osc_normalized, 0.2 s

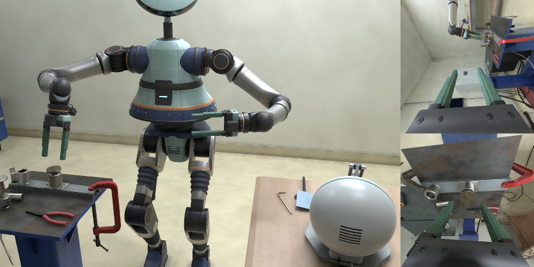R 538 -274 887, 33 -6 -94, 17 98 0, 66. L 467 205 1002, 33 -94 0, 2 0 -100, 48. Camera 1580 447 1406, -92 -19 -36, -20 98 0

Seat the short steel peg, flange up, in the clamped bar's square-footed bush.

[-0.083, 0.013, 0.190, 0.000, 0.000, 0.000, -0.65, 0.000, 0.000, 0.000, 0.000, 0.000, 0.000, -0.20]
